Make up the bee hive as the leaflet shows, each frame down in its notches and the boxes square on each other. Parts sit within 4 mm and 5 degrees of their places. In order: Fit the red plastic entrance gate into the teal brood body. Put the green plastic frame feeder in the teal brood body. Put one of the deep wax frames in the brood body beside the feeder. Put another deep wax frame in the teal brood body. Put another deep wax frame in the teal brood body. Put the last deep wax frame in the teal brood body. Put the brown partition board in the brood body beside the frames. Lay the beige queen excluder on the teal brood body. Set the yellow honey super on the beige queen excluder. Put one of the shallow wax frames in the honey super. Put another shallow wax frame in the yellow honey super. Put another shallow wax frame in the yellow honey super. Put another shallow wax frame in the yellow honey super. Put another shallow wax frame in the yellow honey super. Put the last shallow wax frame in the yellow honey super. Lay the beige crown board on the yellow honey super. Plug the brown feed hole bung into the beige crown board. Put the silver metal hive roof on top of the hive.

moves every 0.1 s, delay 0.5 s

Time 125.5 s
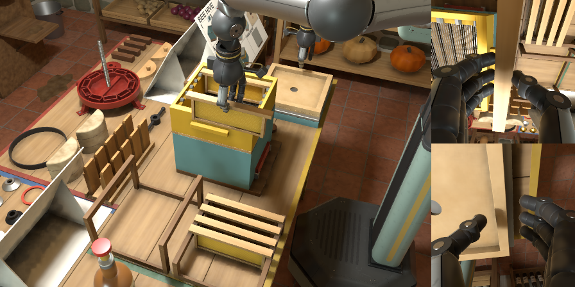C544 R591741629504600506536493593041t500470645i523529646m500529647r477529647e628613658 L510671478502600504463505407016t500518644i523484647m500484647r477484646e549577417

L505500559
L504499546
L503499530
L502499513
L501499501
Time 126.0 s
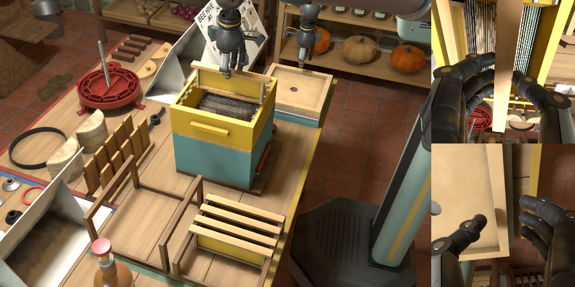C544 R590741629504600506535493593041t500470645i523529646m500529647r477529647e628613658 L512671515503600505463505407016t500518644i523484647m500484647r477484646e537576446

hold
hold
hold
hold
L502512499
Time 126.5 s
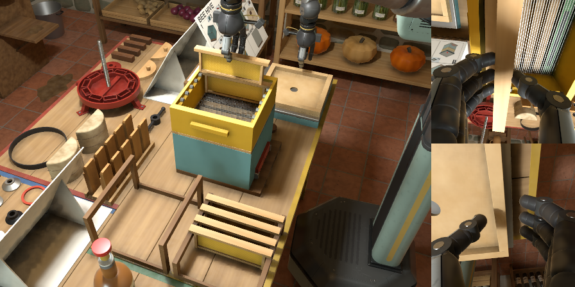C544 R591741629503600506536493593041t500470645i523529646m500529647r477529647e628613658 L513672530502600505463505407016t500518644i523484647m500484647r477484646e535576460

L502525497
L502535496499500499500
L502539497e497520511
L502533498
L501523499t500486495i500508497m500509497r500507498
